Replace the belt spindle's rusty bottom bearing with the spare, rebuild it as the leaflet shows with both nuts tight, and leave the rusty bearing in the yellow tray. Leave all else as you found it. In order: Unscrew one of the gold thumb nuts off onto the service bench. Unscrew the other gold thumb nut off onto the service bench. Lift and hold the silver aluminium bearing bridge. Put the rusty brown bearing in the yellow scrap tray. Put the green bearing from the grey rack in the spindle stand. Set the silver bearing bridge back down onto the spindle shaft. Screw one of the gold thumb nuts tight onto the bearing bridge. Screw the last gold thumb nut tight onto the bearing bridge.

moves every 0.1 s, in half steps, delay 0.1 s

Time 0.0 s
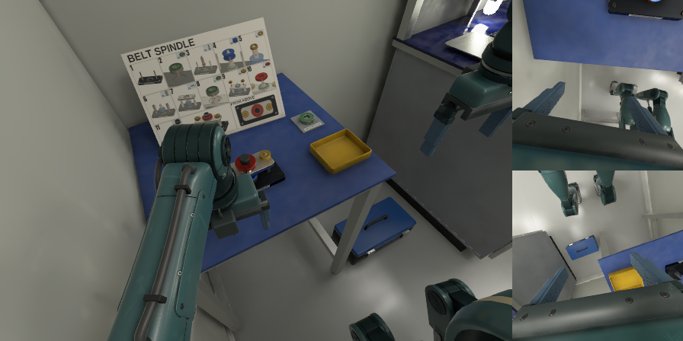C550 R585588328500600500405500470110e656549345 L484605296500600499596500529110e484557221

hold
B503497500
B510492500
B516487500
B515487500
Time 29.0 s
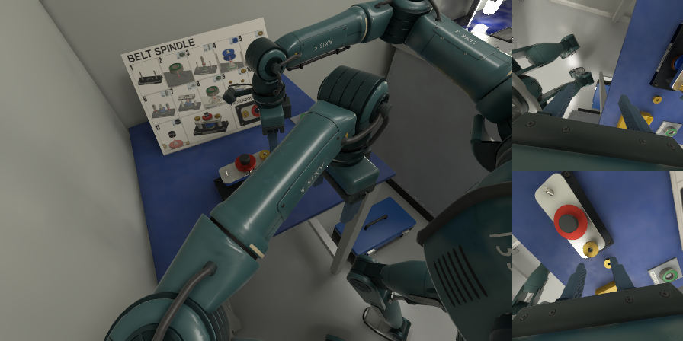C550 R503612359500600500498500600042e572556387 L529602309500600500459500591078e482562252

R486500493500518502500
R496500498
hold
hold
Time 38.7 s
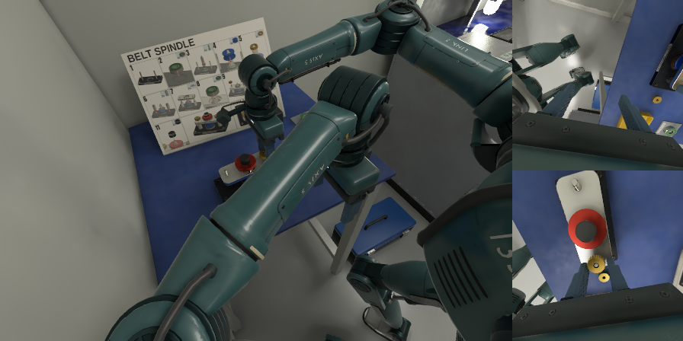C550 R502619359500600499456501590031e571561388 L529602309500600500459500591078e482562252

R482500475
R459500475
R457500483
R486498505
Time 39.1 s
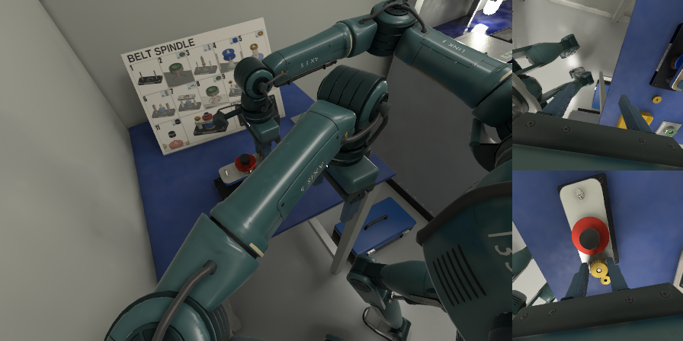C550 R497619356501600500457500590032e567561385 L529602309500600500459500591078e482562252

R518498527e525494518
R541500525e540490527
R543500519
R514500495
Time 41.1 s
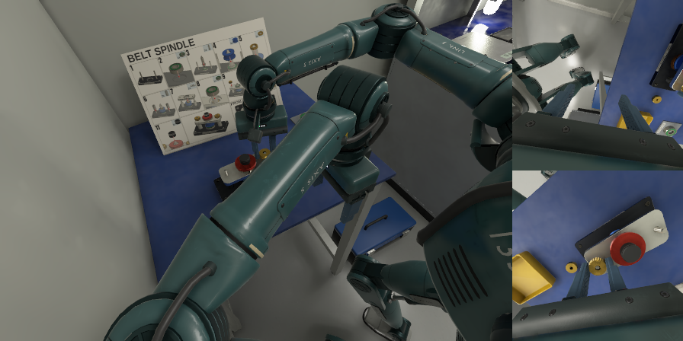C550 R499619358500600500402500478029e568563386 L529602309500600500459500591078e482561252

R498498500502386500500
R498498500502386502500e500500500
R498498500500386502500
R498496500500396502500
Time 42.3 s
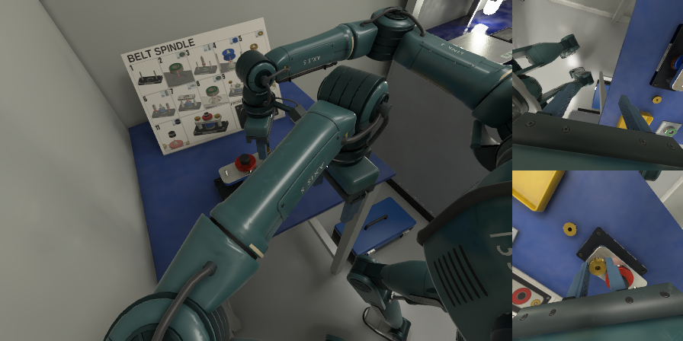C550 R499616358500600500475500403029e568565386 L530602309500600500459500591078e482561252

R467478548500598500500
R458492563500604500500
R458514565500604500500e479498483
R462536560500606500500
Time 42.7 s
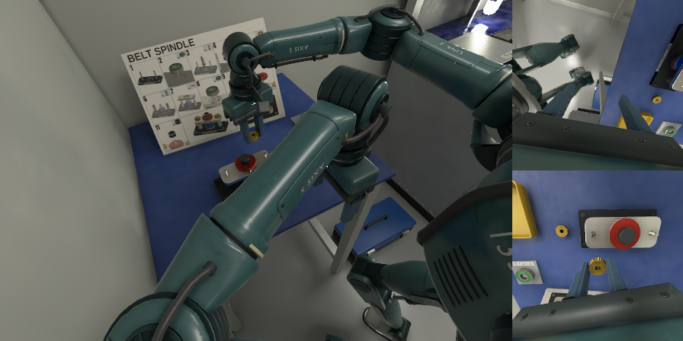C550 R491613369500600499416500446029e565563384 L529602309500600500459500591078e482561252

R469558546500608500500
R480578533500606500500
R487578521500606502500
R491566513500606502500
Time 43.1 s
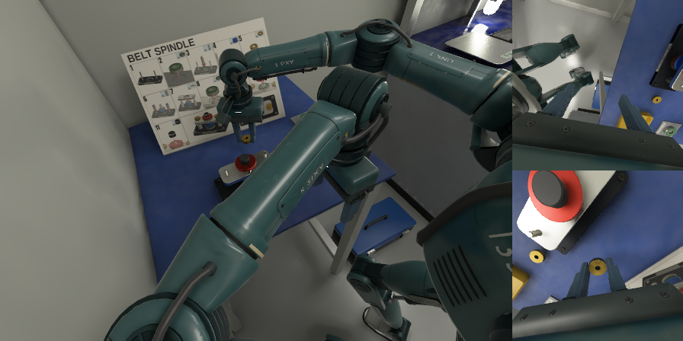C550 R486627379501600500403501525029e560567381 L529602309500600500459500591078e482562252

R496548508500600500500
R498532502498590500500
R500518500500568500500
R502512500500544500500
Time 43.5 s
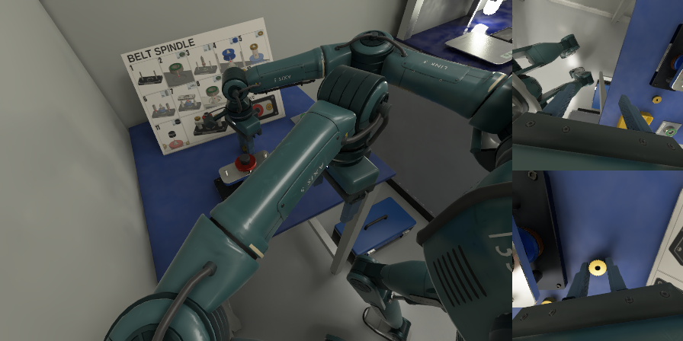C550 R485636380500600500444500583029e559573381 L529602309500600500459500591078e482562252

R500506500500520500500
R500502500500506500500
hold
hold
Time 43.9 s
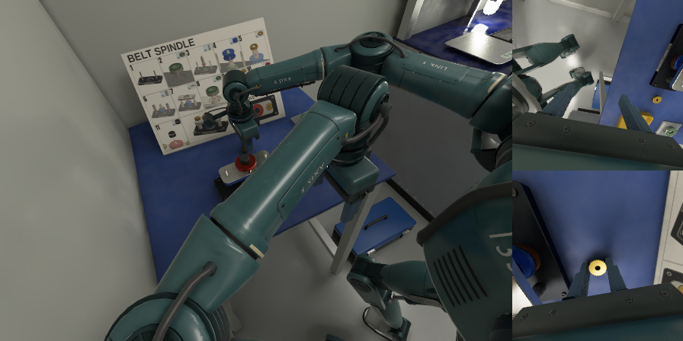C550 R485637380500600500456500590029e559573380 L529602309500600500459500591078e482562252

R500502500500500500513
hold
hold
hold
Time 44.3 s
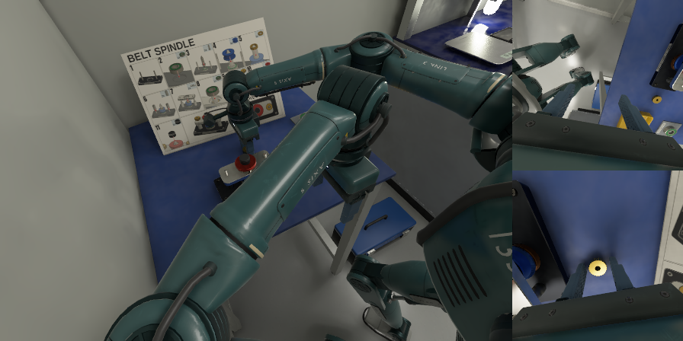C550 R485637380500600500456500590042e559573381 L529602309500600500459500591078e482562252

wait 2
R500490500500500500520 L489502509e502488498
R500480502 L477504523e504476496
R503464508 L459506540e504490504
R507450516 L442510555500498500500e505506516
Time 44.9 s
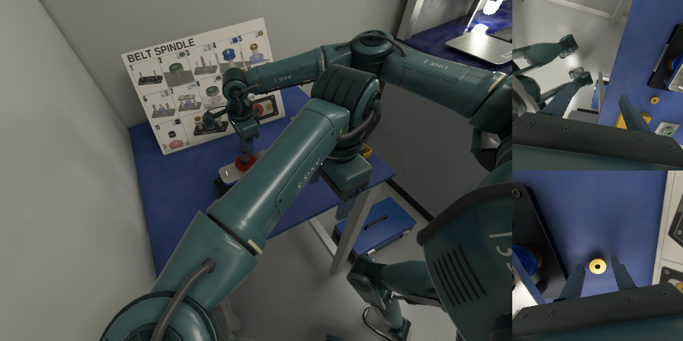C550 R485635380500600500456500590051e559572381 L527602311500600500459500591078e482559252

R514440533500502500500 L434514564
R523442550 L430514568
R530444566500504500500 L428512570
R531450574 L426514569
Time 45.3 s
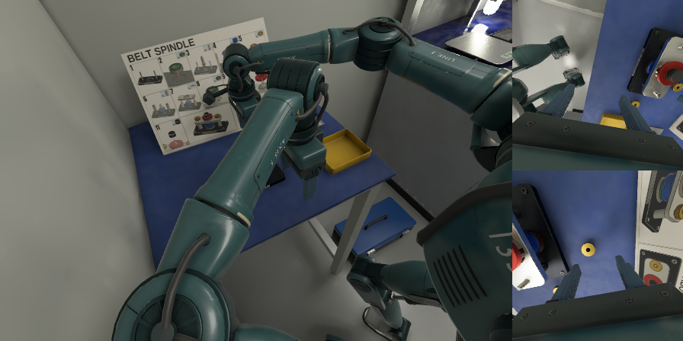C550 R488623387500600500457500590062e563567383 L513605325501600499458501591078e484561257

R532458572 L426514569502498502500
R530462566500502500500 L428512568
R523470550 L432512566
R514482531 L438512560502498500500
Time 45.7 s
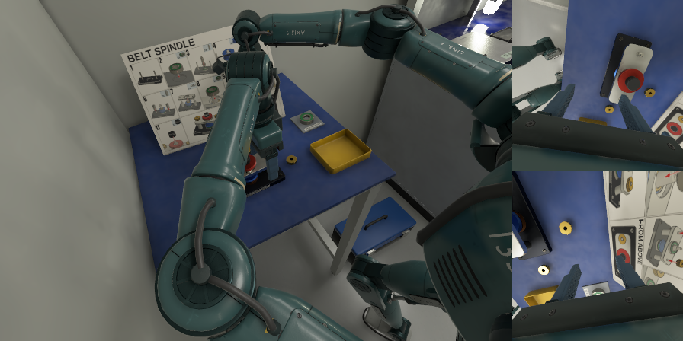C550 R495613403500600500459500591062e568563386 L497608341500600499457501590078e489563267

R505492512 L453510545
R502498504 L470506528
L487502513
L496500504500500502500
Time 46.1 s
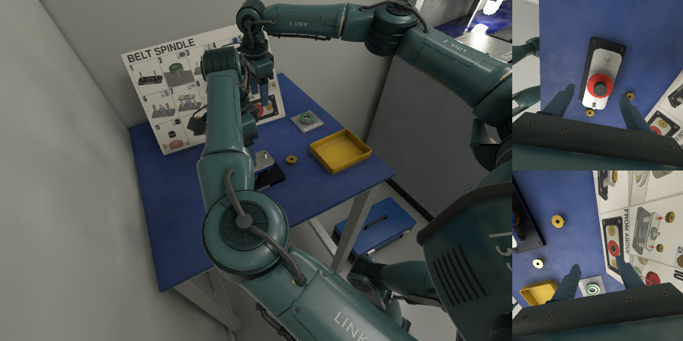C550 R497611407500600500459500591062e569562387 L487610351501600500456501590078e497564277

hold
hold
L500510500
L500522500502502500500
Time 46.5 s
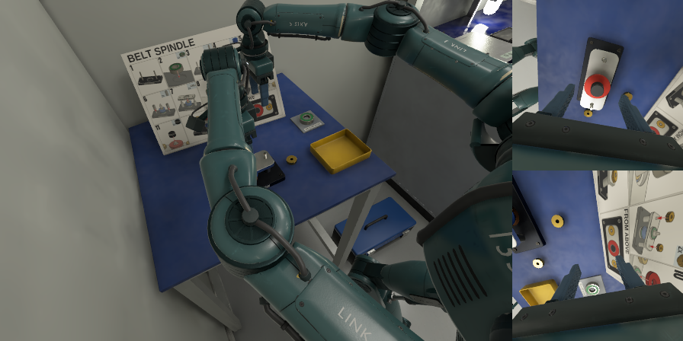C550 R497611407500600500459500591062e569562387 L486610351500600500456500590078e498564278

L500536500
L500544500500502500500
L500548500
L500546500
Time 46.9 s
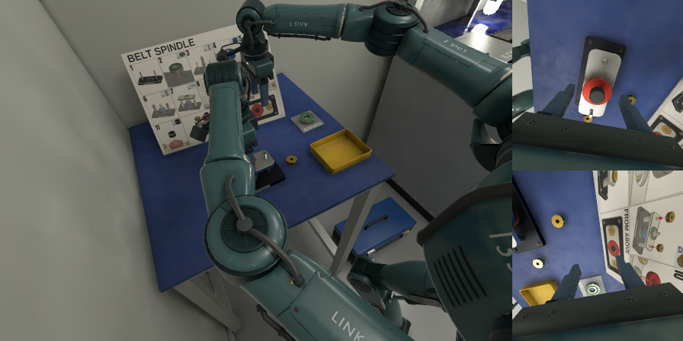C550 R497611407500600500459500591062e569562387 L486618351500600500458500591078e496570277

L500536498
L500522500
hold
L500502500
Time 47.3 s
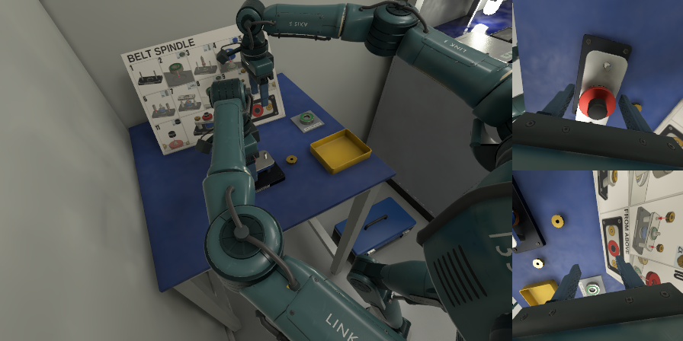C550 R497611407500600500459500591062e569562387 L486625351500600500458500591078e495572276

hold
hold
L500500500500500500460
L500500500500500500460
L500500500500500500460
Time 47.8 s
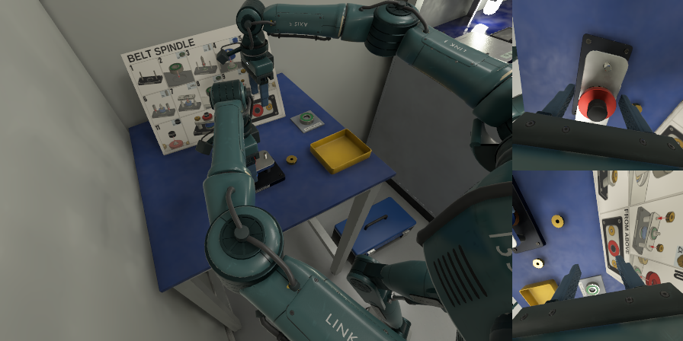C550 R497611407500600500459500591062e569562387 L486625351500600500458500591077e495572276

L500500500500500500460
L500500500500500500460
L500500500500500500490
L500500500500500500490
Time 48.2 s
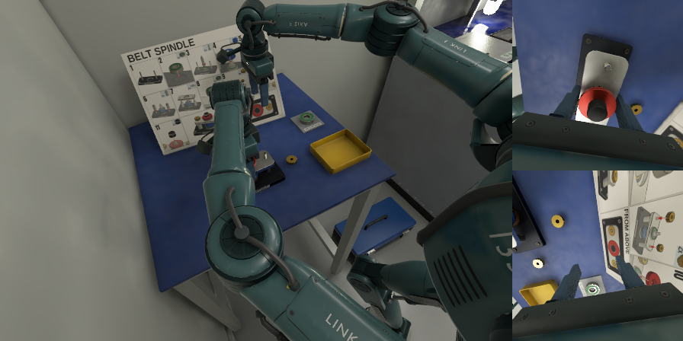C550 R497611407500600500459500591062e569562387 L486625351500600500458500591058e495572276

L500500500500500500490
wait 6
L500498500
L500494500
L500484500
L502474502
L502464502
L502454500
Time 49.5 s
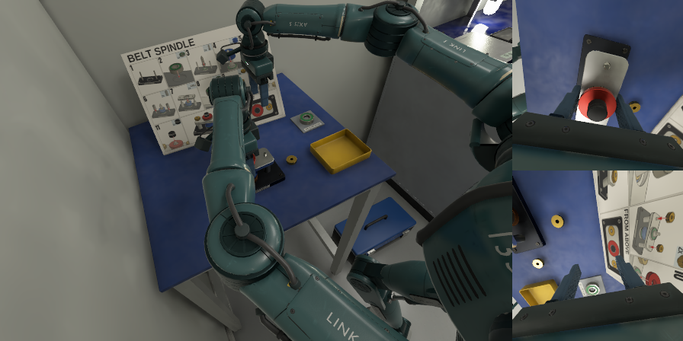C550 R497611407500600500459500591062e569562387 L486622351500600500458500591058e495571276

L502448500
L500446500
L496446496
R500500496 L493446490
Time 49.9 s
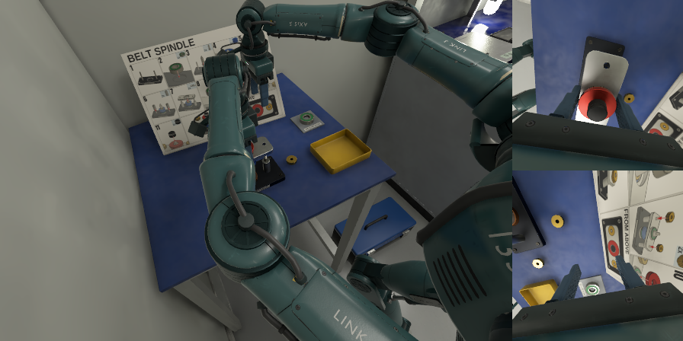C550 R497611407500600500459500591062e569562387 L486611351500600500458500591058e497566277

R497500486 L482458473
R496500474 L469472456
R491502449 L456486441
R488504429 L450496433500502500500
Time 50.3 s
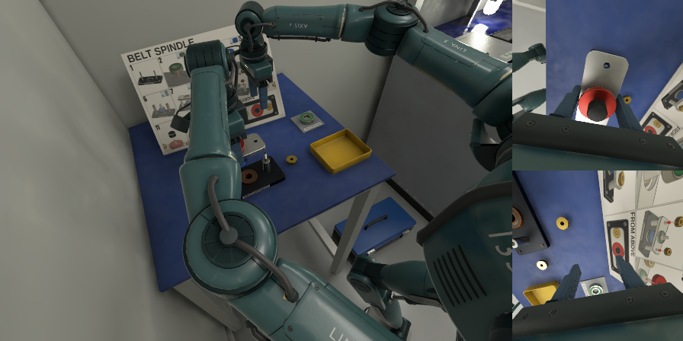C550 R496611402500600500459500591062e569562387 L481604344500600500458500591058e493562272

R485504415e490492493 L446504431500506500500
R484504409498502500500e483486487 L448510431500508500500
R484504405e481490485 L448516431500510500500
R484504407 L450520433500514500500
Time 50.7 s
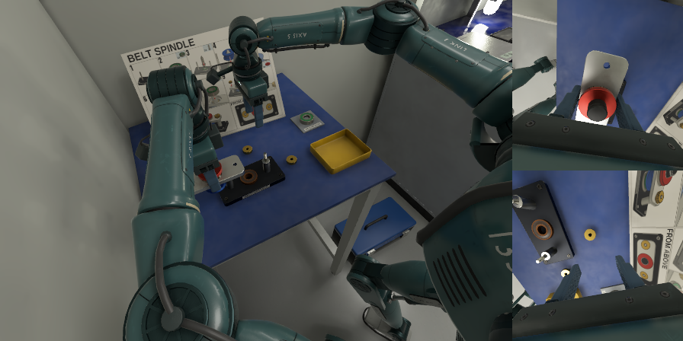C550 R492612384500600500460500592062e568560385 L469606329500600500462499593058e484563257

R484506407 L452520437500516500500
R484506407 L455518443500514500500
R485504413 L467514456500510500500
R487504423500500498500 L480508473500506500500
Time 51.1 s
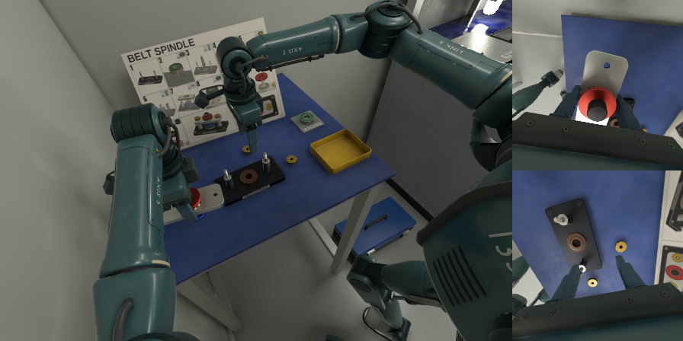C550 R488613363500600500460500592062e562560381 L458612316500600501473499596058e479567244

R490502443 L493500488
R494500466
R499500484
hold
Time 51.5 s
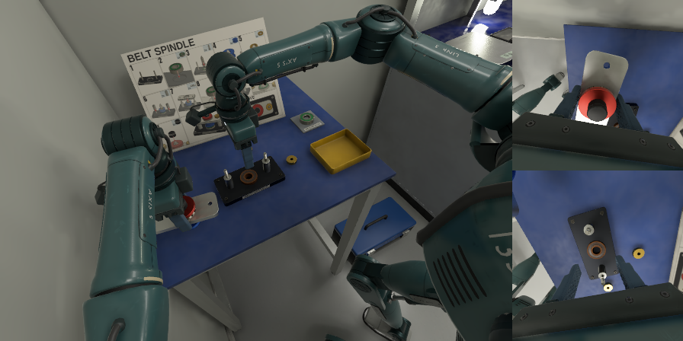C550 R486614352501600500460500592062e557559376 L457613313500600501474499597058e478568241

hold
hold
R500508500500500500497
R500520500500500500497 L500496500
R500538500
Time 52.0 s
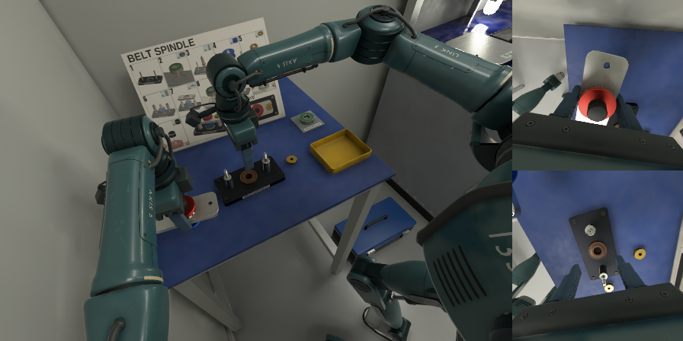C550 R486614352500600500460500592059e557560376 L457613313500600501474499597058e478568241

R500554500
R502560500
R502556500
R500544500
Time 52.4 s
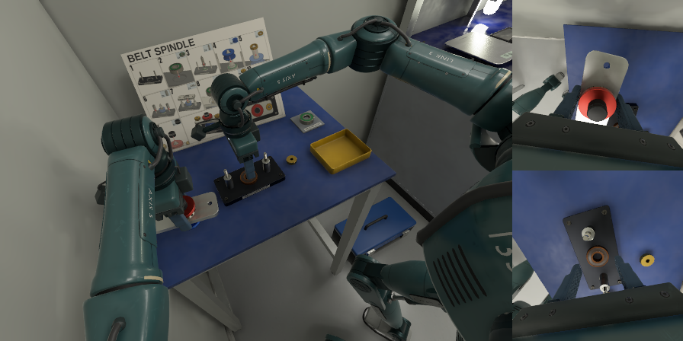C550 R486625352501600500460500592059e556565377 L457613313500600501474499597058e478568241

R500532500
R500520500
R502510500
R502504500
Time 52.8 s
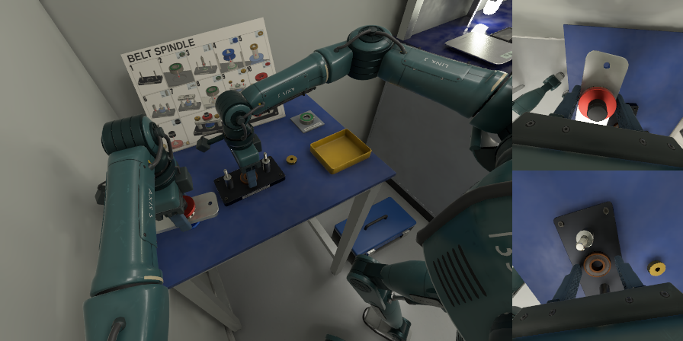C550 R486633352501600500460500592059e556569377 L457613313500600501474499597058e478568241

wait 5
R500498500
hold
hold
hold
R502498500500500502460
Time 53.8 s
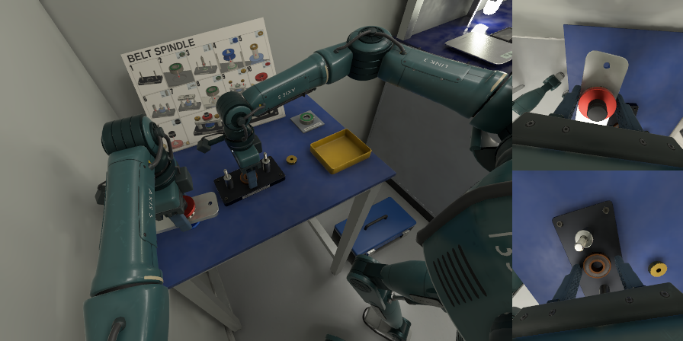C550 R486633352500600500460500592059e556569377 L457613313500600501474499597058e478568241

R502498500500500502460
R500500500500500500460
R500500498500498500460
R500500500500500500490
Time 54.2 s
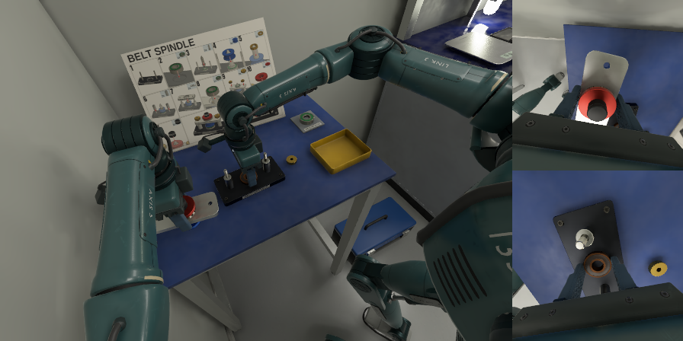C550 R486633352500600500460500592046e556569377 L457613313500600501474499597058e478568241

R500500500500500500490
R500500500500500500490
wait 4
R500496500
R500490500
R500476500
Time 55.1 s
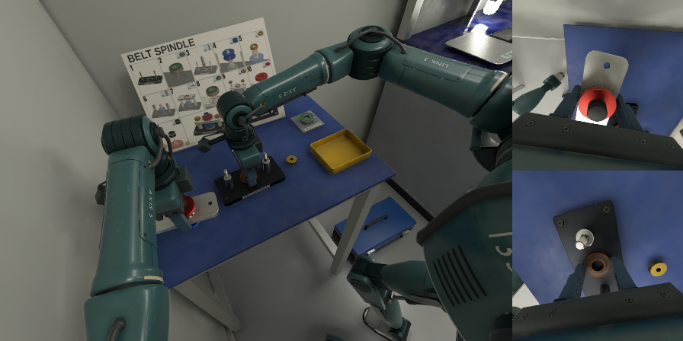C550 R486633352500600500460500592046e556569377 L457613313500600501474499597058e478568241

R502460500
R510444503
R518430505
R531426510
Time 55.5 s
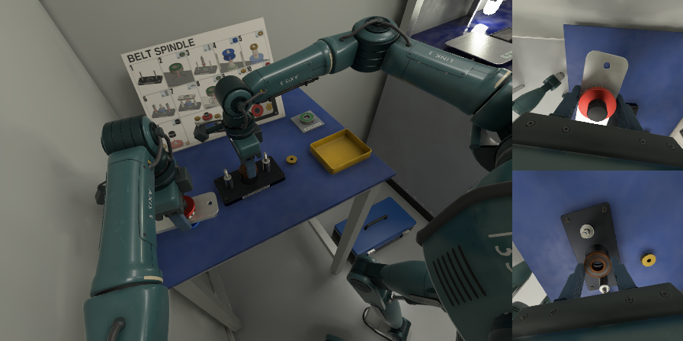C550 R487623352500600500460500592046e557565378 L457613313500600501474499597058e478568241

R547434515e541460525
R567454522
R584476527
R592492530
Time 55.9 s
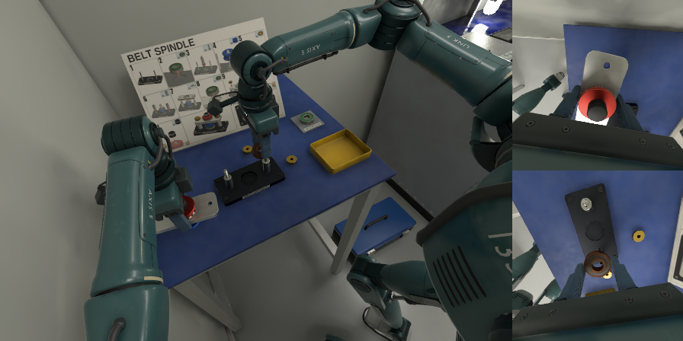C550 R499611356499600500460499591046e567557384 L457613313500600501474499597058e478568241

R598498530498500498500
R598500530
R598500532
R600500532
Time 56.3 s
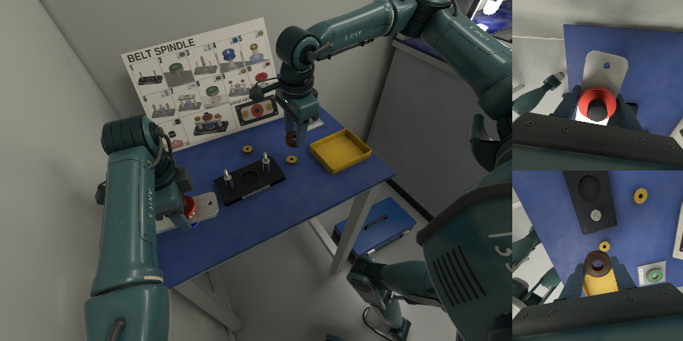C550 R521610363499600500460500592046e586558394 L457613313500600501474499597058e478568241

R598502530
R592512530
R582526527
R563546520e568524504
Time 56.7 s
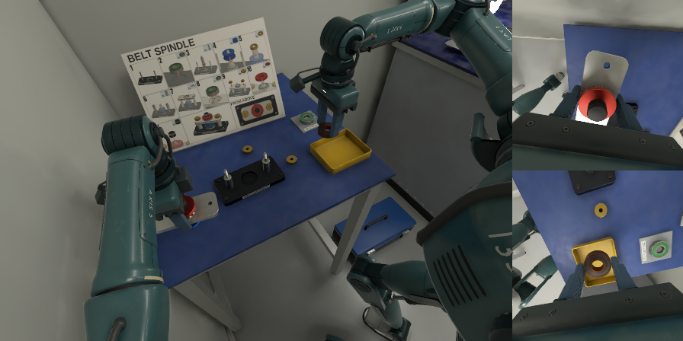C550 R542612370499600500460500592046e608562399 L457613313500600501474499597058e478568241

R543560513
R526552508
R514536505
R506518502
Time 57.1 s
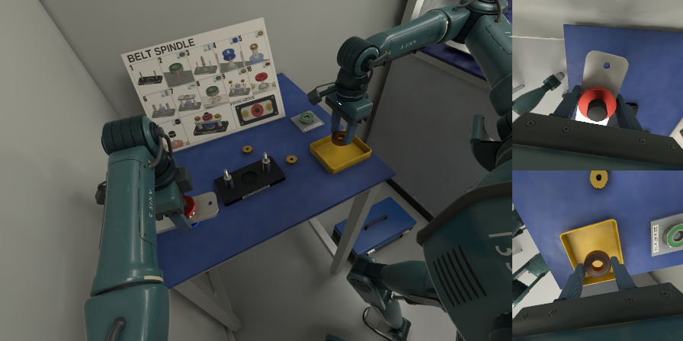C550 R550623372500600500460500592046e619567400 L457613313500600501474499597058e478568241

hold
hold
hold
R500504496
R502512494
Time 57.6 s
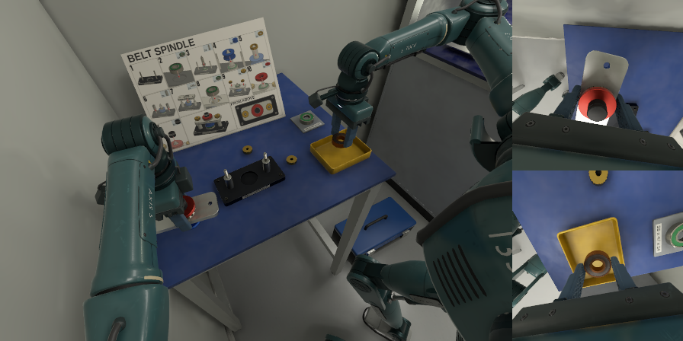C550 R550625372500600500460500592046e620568400 L457613313500600501474500597058e478568241

R502522494
R502528494
R502530496
R502528498
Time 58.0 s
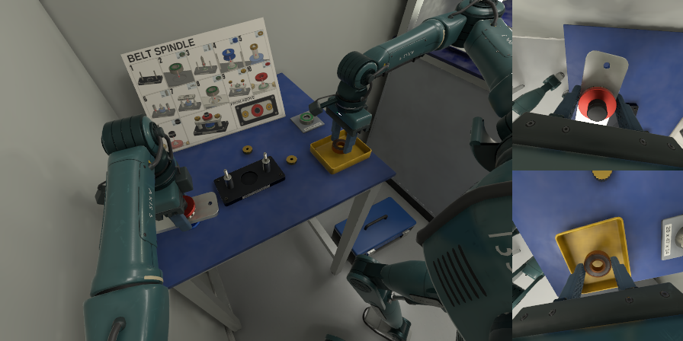C550 R551630371500600500460500592046e620570400 L457613313500600501474499597058e478568241

R500522500
R500514500
hold
hold
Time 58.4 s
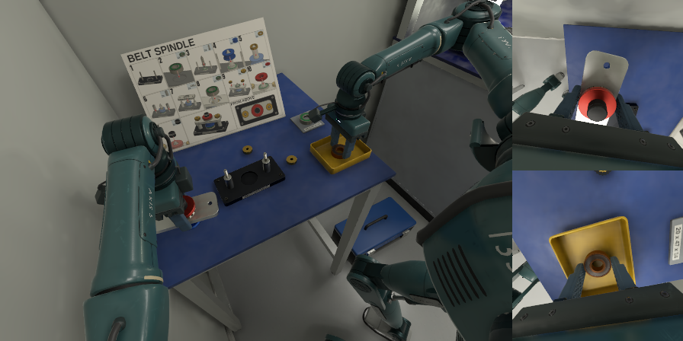C550 R551634371500600500460500592046e619571400 L457613313500600501474499597058e478568241

hold
hold
R500502500500500500510
R500502500500500500507
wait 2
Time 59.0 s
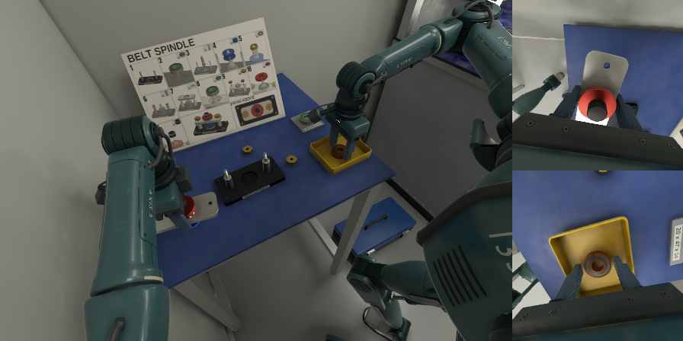C550 R551635371500600500460500592053e619571400 L457613313500600501474499597058e478568241

hold
hold
R502492500
R502482500
R500470502
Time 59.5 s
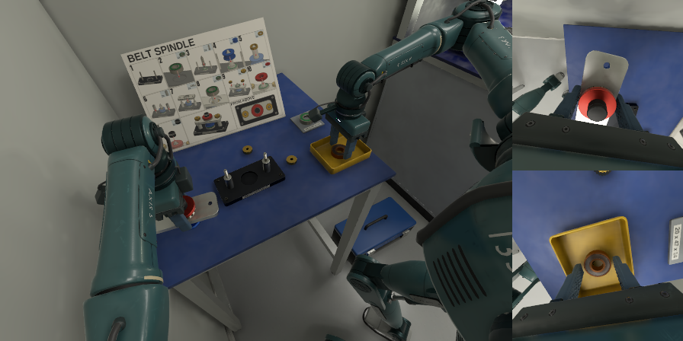C550 R551633371500600500460500592053e619571400 L457613313500600501474499597058e478568241

R498462506
R489464521
R479472541e496486500
R470486562e490486499
